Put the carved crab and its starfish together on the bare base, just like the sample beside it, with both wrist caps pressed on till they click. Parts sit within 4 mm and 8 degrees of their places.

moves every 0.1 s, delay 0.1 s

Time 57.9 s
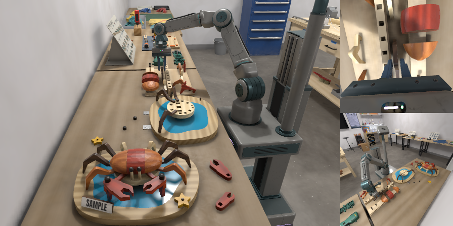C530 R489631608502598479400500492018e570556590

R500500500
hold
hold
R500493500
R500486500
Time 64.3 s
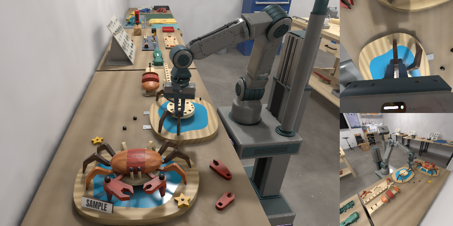C530 R510622462500600500401500510010e592539483

R500503500
R500503500
hold
hold
hold
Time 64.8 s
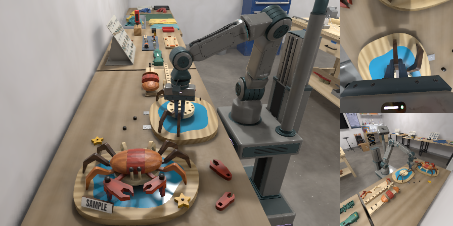C530 R510624462501600500401501510010e592539482

R499500500500500500514
R499500500500500500510
R500500500
hold
hold
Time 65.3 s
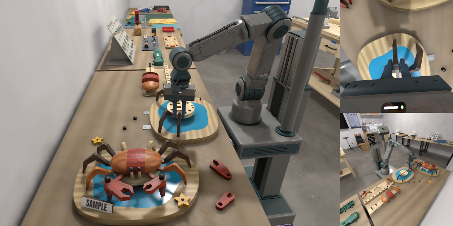C530 R510624462501600500401501510020e591539482

hold
R500492501
R500483501
R500472500
R500467502
R500469514500499500500
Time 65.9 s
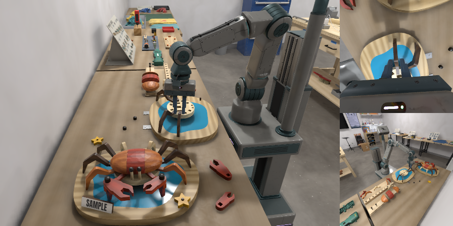C530 R510619462500600500401500510020e592538485

R500476530499498500500
R500487541498498500500
R500496546498498500500
R500500548498498500500
R500500548498498500500
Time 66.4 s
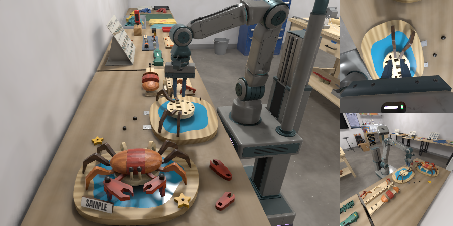C530 R510607477500600498400500508020e594532500

R501500549499497500500e504495525
R501500548499497500500
R501500547499498500500
R500500548498498500500e503500499
R499500549499498500500
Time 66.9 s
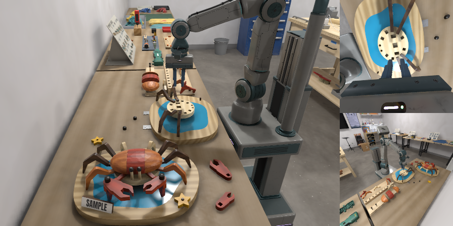C530 R510607500500600494400500503020e596529512

R500500549499498500500
R500500549498498500500
R500500549498498500500
R501501548499497500500
R501501548499497500500
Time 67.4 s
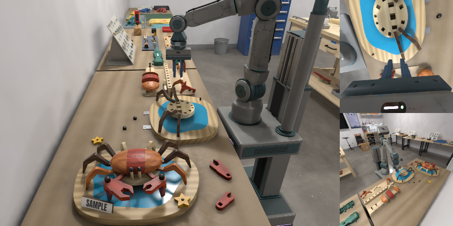C530 R510607525500600490400500500020e594528517

R501502548499498500500
R501503548498499500500
R502504548498499500500
R502504548499498500500
R502504548499498500500
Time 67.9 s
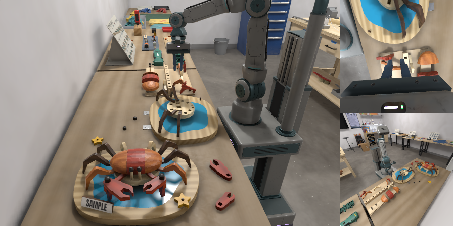C530 R511609553501599487400500496020e590528528

R503505548498498499500
R503505549e492505535
R502505548499499500500
R502504548499498500500
R502505548498498500500
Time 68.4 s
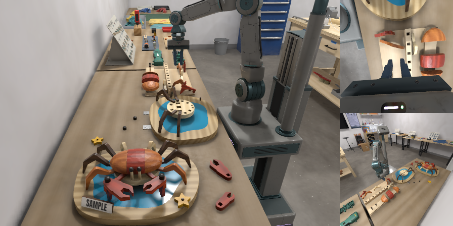C530 R512611578502599484400501493020e585530545

R502505548498498500500
R503505548498498500500
R503504548
R503505548499499500500
R502505548498498500500
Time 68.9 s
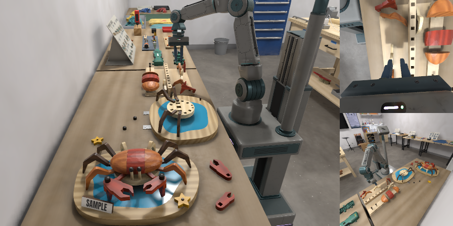C530 R514613600503598481401501489020e582536563

R502505548498498500500e494522539
R502505548498498500500
R503506546
R502513536499499500500
R502521525499499500500
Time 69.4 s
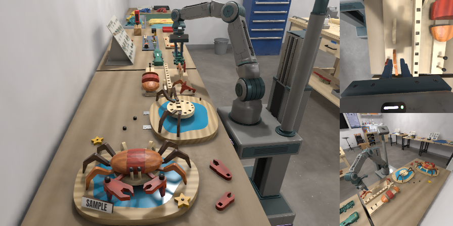C530 R515616628503597477401500486020e578547582

R501522511
R501519501
R501511497
hold
R500500500
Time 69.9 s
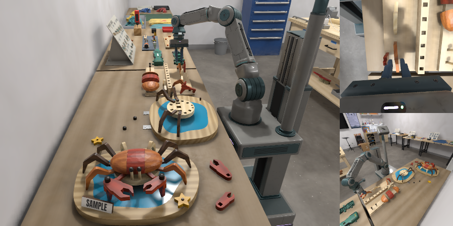C530 R516625633504597476401500485020e577552588

hold
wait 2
R500502499
R500505498
R500509497
R501511496
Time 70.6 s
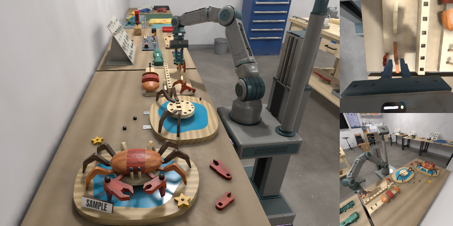C530 R516626633504597476401500485020e577552588

R501512496
R501511496501500499500
R500509497
R500507497
hold
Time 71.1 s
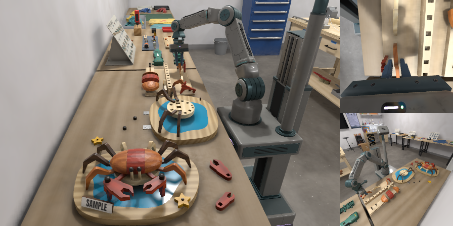C530 R516632631504597477401501485020e577552588

hold
hold
R500500500500500500480
hold
hold
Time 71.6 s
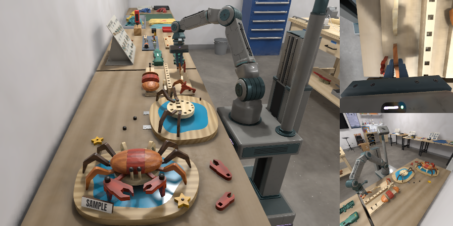C530 R516633631504597477401501485011e577552588

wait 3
R500494499
R500486499
R499476499
R499469500
R500464500
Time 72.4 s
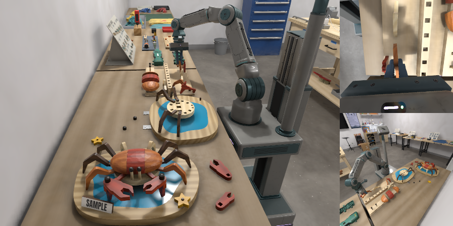C530 R516629631504597477401501485010e577551586

R500461500
R499460500
R499460497
R500464488
R501470477500499500500
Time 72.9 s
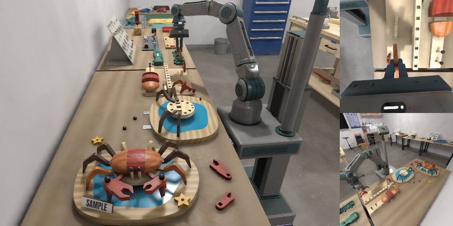C530 R516608630504597477401501485010e577548582

R502481465501498501500
R503492456502498501500
R503498452502498500500
R502499451502498500500
R501499452501498501500
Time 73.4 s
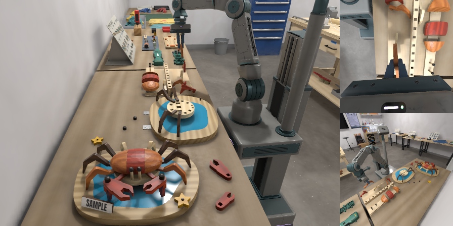C530 R517599612504598480402500482010e581538567

R502499452501498501500
R502500451502498500500
R502500451502498500500
R502500450502498501500
R502499451501498501500
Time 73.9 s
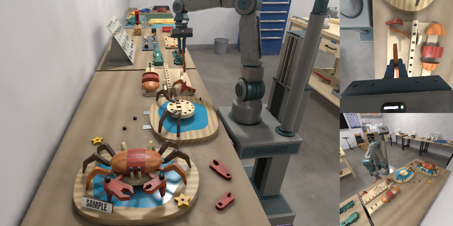C530 R517599587504599483402500479010e586530545

R502499452501498500500
R502500453501498500500
R503500452502498501500e509499459
R503500451502498501500
R503500451502498500500
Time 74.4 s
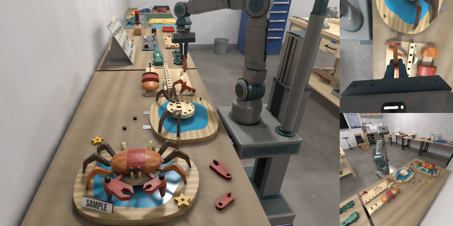C530 R519599562503599487403500475010e591528524

R502500451501498500500e511505463
R502499451501498501500
R503499450502498501500
R503499451502498500500e515508470
R502499451501498500500
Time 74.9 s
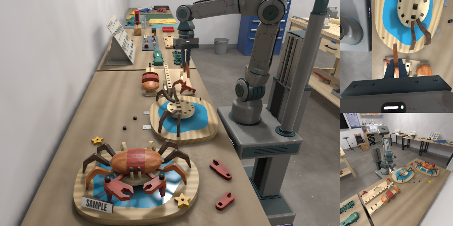C530 R520599536502600490404499472010e598531505

R501500451501498500500e513508476
R501500452501498501500
R501501452501498501500e512509479
R502501452501498501500
R502500452502498500500e510509483
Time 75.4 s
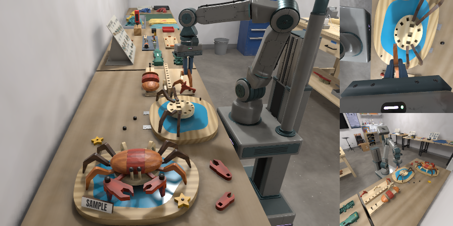C530 R521599510502600494405500468010e605535492

R502499451502498500500
R502500452501498501500e507508484
R502500452501498501500
R502500452502498501500e504509484
R502501453501498500500e502510483
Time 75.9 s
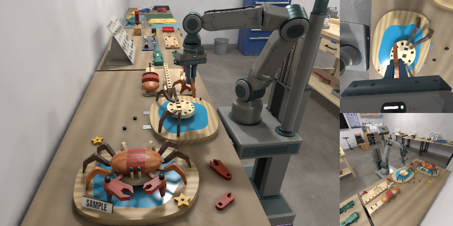C530 R522599485501600497406500465010e609539484

R502507458501498500500
R501514465
R500521479500499501500
R500526491e501507490
R500529498
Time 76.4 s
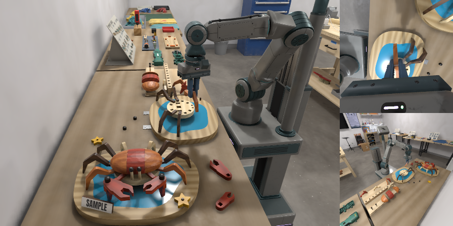C530 R522605466500600500407500462010e610544476

R500528499500500500500
R500526501
R500524501e498505493
R500519500
R500513500
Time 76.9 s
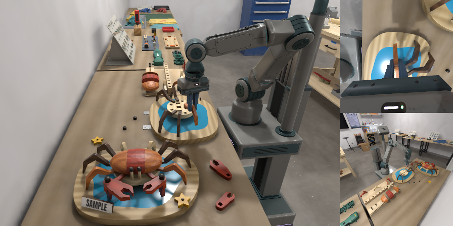C530 R522619465500600499407500462010e609546473

R500506501
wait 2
R500500500
hold
R500501500
R500501499
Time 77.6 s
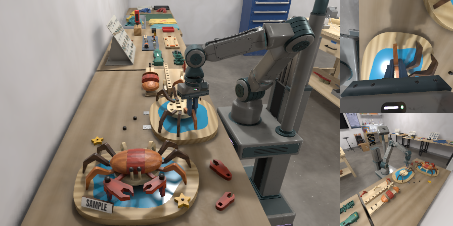C530 R522622465500600500407500462010e608547472

hold
R500500500
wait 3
R501500501501500500500
R501501501
R501502500
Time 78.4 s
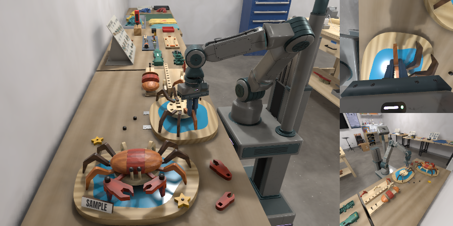C530 R522623465500600500407500462010e609547471

R500503500
R500503500
R500503500
R500503500
R500503500
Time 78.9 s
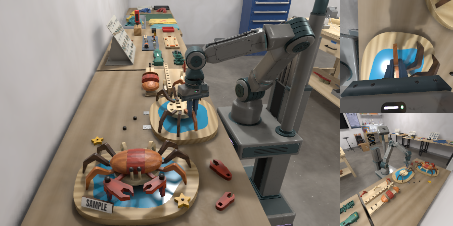C530 R522624465500600501407500462010e609547471

R500503500
R500503500
R500504500
R500503500
R500502500
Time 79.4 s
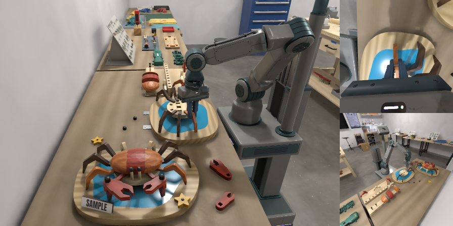C530 R522626465500600500407500462010e608547471

hold
hold
R500501500500500500514
R500501500500500500510
hold
hold
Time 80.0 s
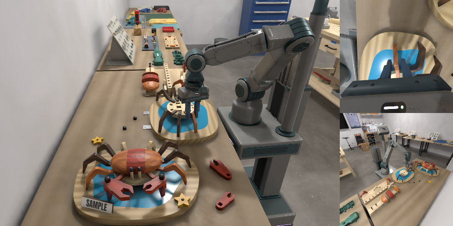C530 R522627465500600501407500462020e608548471

hold
hold
R500492500
R500483500e502498502
R500472501
R500466503
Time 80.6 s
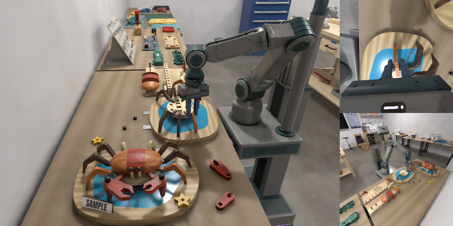C530 R523622465500600500407500462020e609547471

R499466512499501499500e501492512
R499472524499502499500
R498484536498503499500
R498494543497503499500e496489518
R497499547497503499500
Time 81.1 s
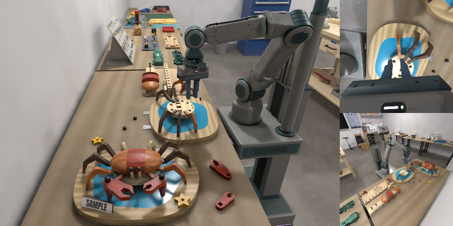C530 R522609474501600499407500464020e609542478

R496500547497503499500e492490516
R497501548497504499500
R497501547497504499500e489491516
R497500546497503499500
R497500547498503499500e487491518
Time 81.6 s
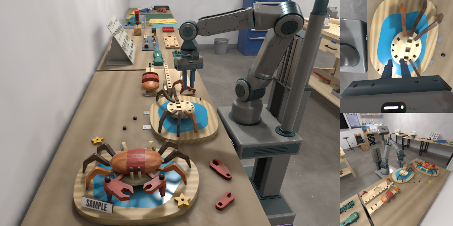C530 R521609500502600492404500471020e605537488

R497500547498504499500
R497500547497504499500e485491522
R496500548497504499500
R496500548497504499500
R498501547497503500500e486493530
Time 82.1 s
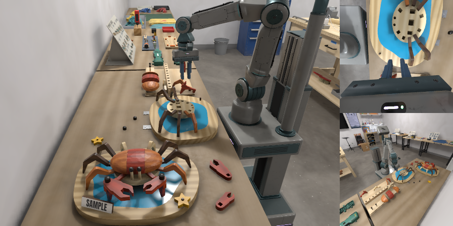C530 R519609525504599486403500477020e598532500

R499502548498503500500
R500503547498503499500
R501504547498502499500
R501505546497502500500
R501505545498502500500
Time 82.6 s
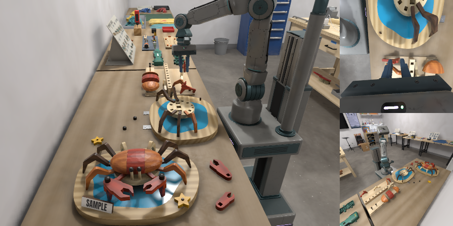C530 R519610547504598481402500482020e591528518

R501505547498501500500
R503506547498501499500
R503506547497502499500
R503506547e498506544
R503506547498501500500
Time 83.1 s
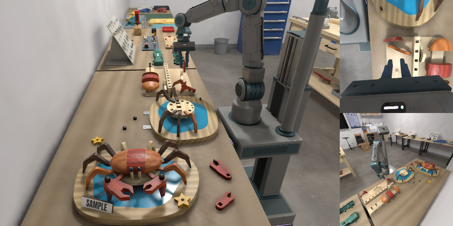C530 R520613574504597475401500485020e588529540

R503506547498501500500
R501506546497502500500
R501505547
R502505547498501500500
R502506547498501499500
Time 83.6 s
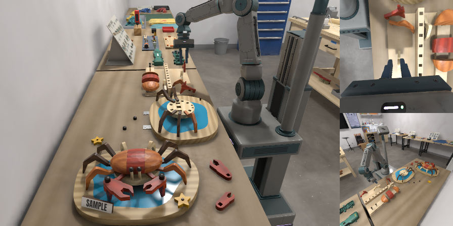C530 R521616599503596471401500487020e587535562

R502506547497502499500
R502506547
R503506547498502500500
R502506547498501500500
R502506547497501500500
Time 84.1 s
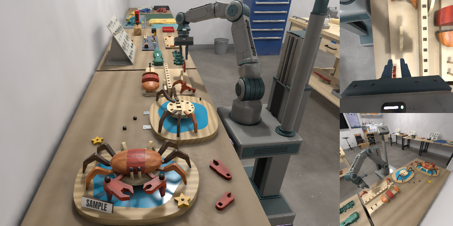C530 R523619623503594466400500490020e584546582

R502507544498501500500
R502514534498502500500
R502520522
R501521508
R501518498500500500500
